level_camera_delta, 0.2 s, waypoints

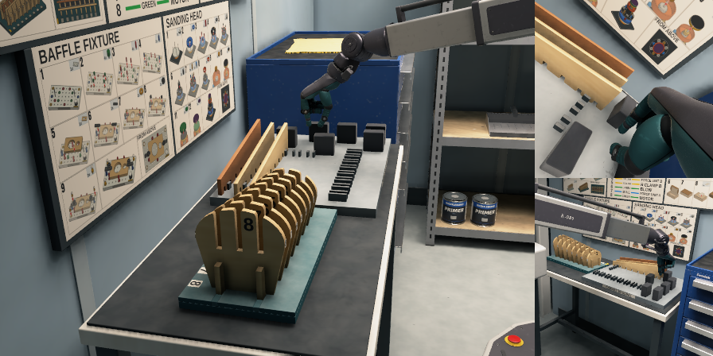R 114 422 1505, 0 100 0, -97 0 26, 3, tips 15 32 122, 16 63 122, 6 36 87, -9 32 78, -18 32 70. Base. Camera 518, -1 36 93, 100 4 0

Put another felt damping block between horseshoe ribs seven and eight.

R506490486499498500504t500498500i500501500m500500500r500499499l500500500 B500500500
